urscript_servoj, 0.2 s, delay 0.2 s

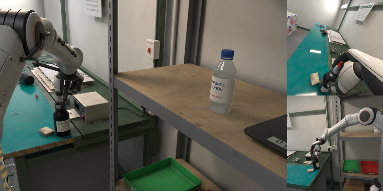R joints -104 53 61 23 31 -32, -228 802 166, -23 1 -97, -32 94 9, 57, tips 21 27 177, 34 106 178, 8 106 177, -14 57 94, -30 55 84. Torso joints 530. Camera 368 -183 625, -20 91 -36, 97 23 3
servoj([-1.8097, 0.9301, 1.0686, 0.3998, 0.5382, -0.5581])
rq_move(147)
set_thumb([0.021, 0.027, 0.177])
set_index([0.034, 0.106, 0.178])
set_middle([0.008, 0.106, 0.177])
set_ring([-0.014, 0.057, 0.094])
set_little([-0.030, 0.055, 0.084])
set_torso([0.530])

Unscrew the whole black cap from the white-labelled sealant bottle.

servoj([-1.8138, 0.8824, 1.1803, 0.4359, 0.3986, -0.2652])
set_ring([-0.014, 0.057, 0.093])
set_little([-0.030, 0.056, 0.084])
